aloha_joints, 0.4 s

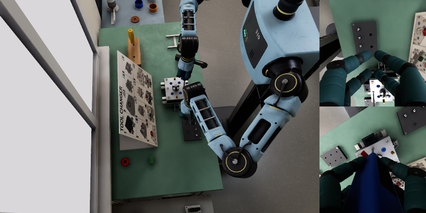R joints 54 31 -80 119 59 -97 20, 334 -56 1062, 0 -1 -100, 44 90 -1, 19, tips 20 -17 129, 19 18 130, -19 17 130, -19 -17 130. L joints 56 50 -85 125 -120 85 71, 340 147 1034, 0 0 -100, 100 -7 0, 3, tips 19 10 131, 19 -10 131, -19 -9 131, -19 10 131. Torso joints 917. Base. Camera 482 577 2106, -1 -41 -91, -100 8 -2
[0.975, 0.880, -1.483, 2.174, -2.099, 1.482, 1.236, 0.03, 0.019, 0.010, 0.131, 0.019, -0.010, 0.131, -0.019, -0.009, 0.131, -0.019, 0.010, 0.131, 0.947, 0.538, -1.395, 2.080, 1.028, -1.696, 0.345, 0.17, 0.020, -0.017, 0.129, 0.019, 0.018, 0.130, -0.019, 0.017, 0.130, -0.019, -0.017, 0.130, 0.917, 0.000, 0.000, 0.000]

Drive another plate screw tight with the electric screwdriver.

[0.975, 0.880, -1.483, 2.173, -2.098, 1.483, 1.235, 0.03, 0.019, 0.010, 0.130, 0.019, -0.009, 0.131, -0.019, -0.009, 0.131, -0.019, 0.010, 0.131, 0.944, 0.538, -1.400, 2.075, 1.022, -1.690, 0.344, 0.03, 0.018, 0.009, 0.116, 0.019, -0.021, 0.105, -0.019, -0.021, 0.105, -0.017, 0.022, 0.104, 0.917, 0.000, 0.000, 0.000]
